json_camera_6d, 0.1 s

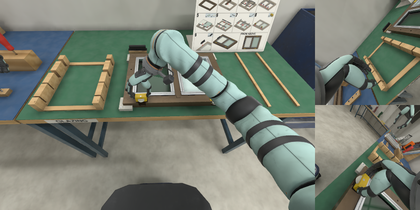R -64 -37 473, 4 61 79, -100 5 1, 39, tips 13 13 104, 18 64 105, 3 65 105. L -412 -80 326, -1 56 83, 3 83 -56, 24, tips 13 -21 105, 17 -58 105, 3 -58 105. Base. Camera 431, 1 -56 -83
{"right": {"position": [-0.064, -0.037, 0.473], "rotation": [0.035, 0.792, -0.609, -0.999, 0.050, 0.008], "gripper": 0.039, "thumb": [0.013, 0.013, 0.104], "index": [0.018, 0.064, 0.105], "middle": [0.003, 0.065, 0.105]}, "left": {"position": [-0.412, -0.080, 0.326], "rotation": [1.000, -0.017, 0.019, 0.025, 0.827, -0.561], "gripper": 0.024, "thumb": [0.013, -0.021, 0.105], "index": [0.017, -0.058, 0.105], "middle": [0.003, -0.058, 0.105]}, "base": [0.000, 0.000, 0.000]}

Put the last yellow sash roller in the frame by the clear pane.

{"right": {"position": [-0.063, -0.035, 0.474], "rotation": [0.036, 0.810, -0.585, -0.999, 0.033, -0.015], "gripper": 0.024, "thumb": [0.013, 0.030, 0.101], "index": [0.018, 0.053, 0.104], "middle": [0.004, 0.058, 0.104]}, "left": {"position": [-0.412, -0.080, 0.326], "rotation": [1.000, -0.017, 0.020, 0.025, 0.827, -0.561], "gripper": 0.024, "thumb": [0.013, -0.021, 0.105], "index": [0.017, -0.058, 0.105], "middle": [0.003, -0.058, 0.105]}, "base": [0.000, 0.000, 0.000]}
